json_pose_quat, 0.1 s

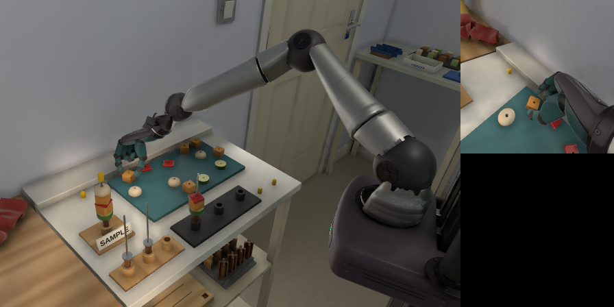R 724 15 46, -2 31 -95, 100 5 0, 23, tips 15 20 125, 15 74 125, 7 43 74, -10 40 66, -21 39 59. Camera 158 738 710, 29 -78 -55, -91 -40 9
{"arm": {"position": [0.724, 0.015, 0.046], "rotation": [0.115, -0.679, -0.716, -0.110], "gripper": 0.023, "thumb": [0.015, 0.020, 0.125], "index": [0.015, 0.074, 0.125], "middle": [0.007, 0.043, 0.074], "ring": [-0.010, 0.040, 0.066], "little": [-0.021, 0.039, 0.059]}}

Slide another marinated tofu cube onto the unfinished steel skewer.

{"arm": {"position": [0.723, 0.016, 0.031], "rotation": [0.115, -0.676, -0.720, -0.108], "gripper": 0.015, "thumb": [0.015, 0.026, 0.125], "index": [0.015, 0.069, 0.125]}}
